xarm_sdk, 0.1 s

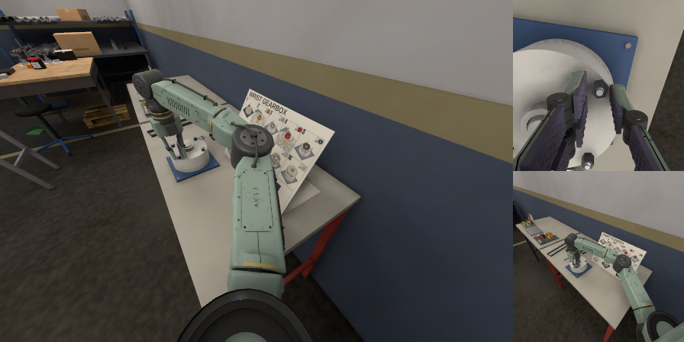R 813 212 96, 0 0 -100, -55 84 0, 21. Base. Head -8 42. Camera 239 -12 490, 73 -10 -67, -14 -99 0
arm.set_servo_cartesian([812.8, 212.0, 95.7, -179.9, 0.1, -146.7])
arm.set_gripper_position(152)
base.move(0.0, 0.0, 0.0)
head.move(-8.0, 42.1)

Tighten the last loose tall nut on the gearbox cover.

arm.set_servo_cartesian([812.8, 212.0, 95.7, -179.9, 0.1, -148.2])
arm.set_gripper_position(3)
base.move(0.1, 0.0, 0.0)
